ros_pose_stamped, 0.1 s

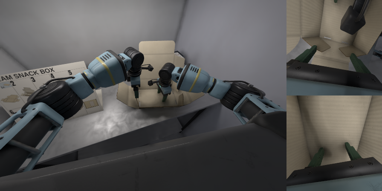R 532 -213 17, 0 -1 -100, 99 12 -1, 68. L 556 -47 103, 1 0 -100, -99 11 -1, 109. Base. Head -11 53. Camera 167 -14 545, 59 -12 -80, -19 -98 0
right_pose: {position: {x: 0.5322, y: -0.2125, z: 0.0170}, orientation: {x: 0.662, y: 0.750, z: -0.004, w: 0.000}}
right_gripper: {position: 0.0681}
left_pose: {position: {x: 0.5562, y: -0.0470, z: 0.1026}, orientation: {x: -0.667, y: 0.745, z: -0.004, w: 0.002}}
left_gripper: {position: 0.1087}
base: {forward: 0.0000, left: 0.0000, turn_left: 0.000}
head: {pan: -0.192, tilt: 0.923}

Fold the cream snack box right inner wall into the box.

right_pose: {position: {x: 0.5274, y: -0.2125, z: 0.0740}, orientation: {x: 0.662, y: 0.749, z: 0.002, w: -0.001}}
right_gripper: {position: 0.0512}
left_pose: {position: {x: 0.5531, y: -0.0495, z: 0.0954}, orientation: {x: -0.664, y: 0.748, z: -0.002, w: 0.001}}
left_gripper: {position: 0.0912}
base: {forward: 0.0001, left: -0.0001, turn_left: 0.000}
